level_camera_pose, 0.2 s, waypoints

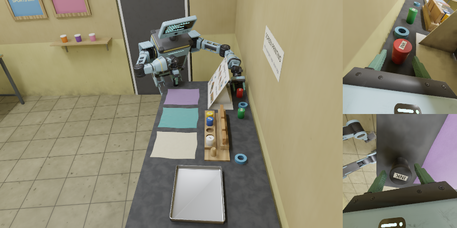R -55 1066 2015, 0 100 0, 31 0 -95, 76. L 469 1064 1772, -4 44 -90, -100 1 5, 70. Base. Camera 1112, -5 58 81, 100 9 0
R486767754500600500531500405076 L617766693496544410400501505070 B500500500

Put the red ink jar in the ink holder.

L617766692496544410400501505070
